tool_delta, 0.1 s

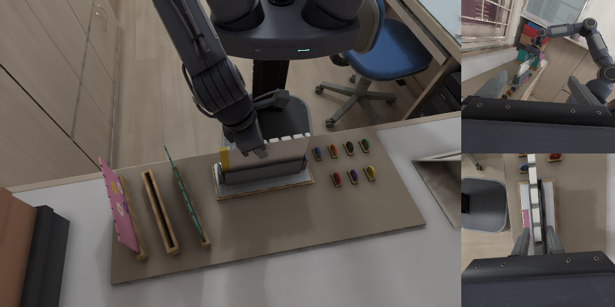R 44 537 343, 35 93 6, 17 0 -99, 30. L 474 345 577, -89 7 -45, -44 -31 84, 110. Camera 684, -4 85 52, 100 4 0

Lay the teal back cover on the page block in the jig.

R503501495499500503500 L500500500500500500500
